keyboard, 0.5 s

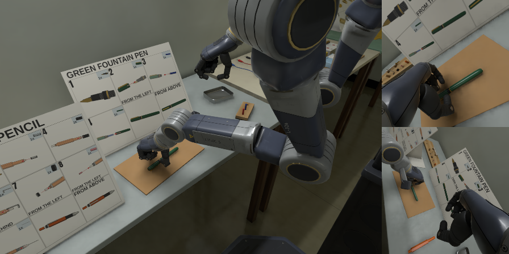R 69 371 741, 0 100 0, -100 0 6, 13, tips 17 28 107, 18 67 108, 6 43 74, -10 40 66, -22 39 60. L -107 593 608, 0 100 0, 76 0 -65, 16, tips 16 -25 106, 17 -69 108, 6 -44 74, -10 -40 66, -21 -39 60. Base. Camera 611, 0 60 80, 100 0 0

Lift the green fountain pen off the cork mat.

L> f13 w1 x1
